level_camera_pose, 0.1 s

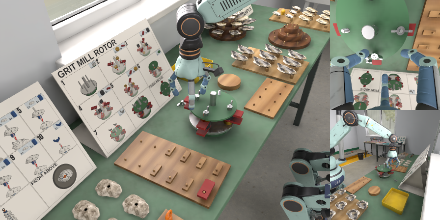R 46 583 752, 0 100 0, -86 0 -52, 81, tips 0 -49 147, 42 24 147, -42 24 146. Base. Camera 1441, -4 65 76, 100 6 0
R512646438500600500414500448081t500500500i500500500m500500500 B500500500

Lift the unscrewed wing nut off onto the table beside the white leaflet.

R511646438500600500414500448082m499500500
